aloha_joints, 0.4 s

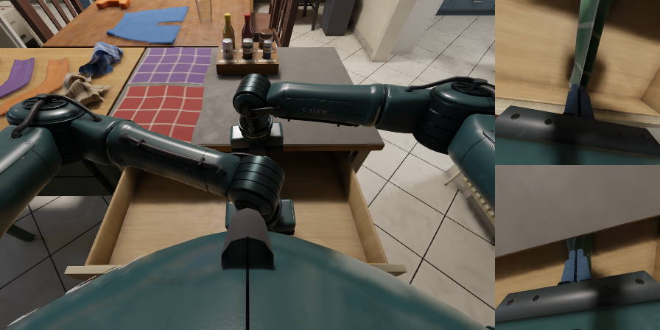R joints 79 15 -93 88 -105 88 -106, 461 -29 725, 5 -9 -99, 0 -100 9, 2. L joints 75 13 -98 121 67 -84 110, 274 -30 724, 5 -9 -99, -1 -100 9, 2. Torso joints 255. Base. Head 0 52. Camera 104 0 1176, 62 0 -79, 0 -100 0
[1.306, 0.219, -1.712, 2.107, 1.168, -1.470, 1.914, 0.02, 1.371, 0.263, -1.626, 1.534, -1.838, 1.534, -1.847, 0.02, 0.255, 0.000, 0.000, 0.000, 0.000, 0.908]

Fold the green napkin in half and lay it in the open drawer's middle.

[1.265, 0.333, -1.754, 2.177, 1.056, -1.385, 1.889, 0.03, 1.355, 0.157, -1.671, 1.443, -1.883, 1.547, -1.815, 0.03, 0.255, 0.000, 0.000, 0.000, 0.001, 0.908]
